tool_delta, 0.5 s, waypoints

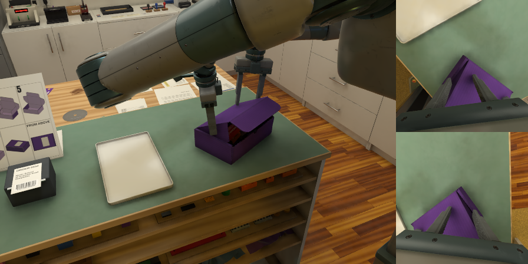R 169 550 1034, -11 99 -12, 99 11 4, 65. L 31 551 884, 11 99 13, -4 -12 99, 65. Base. Camera 662, -2 55 84, 100 3 0

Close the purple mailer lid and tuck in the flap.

R513503489499500500499 L498501423501501499496 B500500500
